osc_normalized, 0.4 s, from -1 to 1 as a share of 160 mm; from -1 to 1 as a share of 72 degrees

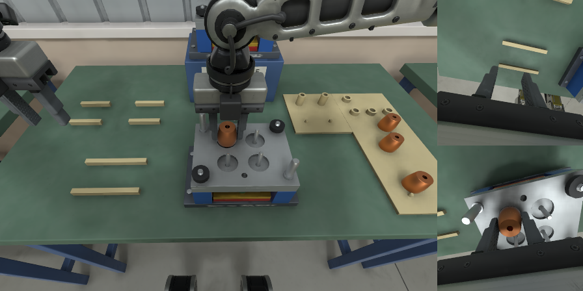R 385 -17 117, 0 0 -100, 2 -100 0, 39. L 370 300 173, 0 0 -100, 0 -100 0, 43. Base. Head 0 52. Camera 115 0 419, 62 0 -79, 0 -100 0

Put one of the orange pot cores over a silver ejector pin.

[0.001, -0.001, -0.039, 0.000, 0.000, 0.000, 0.47, 0.000, 0.000, 0.000, 0.000, 0.000, 0.000, 0.22, 0.000, 0.000, 0.000, 0.000, 0.000]
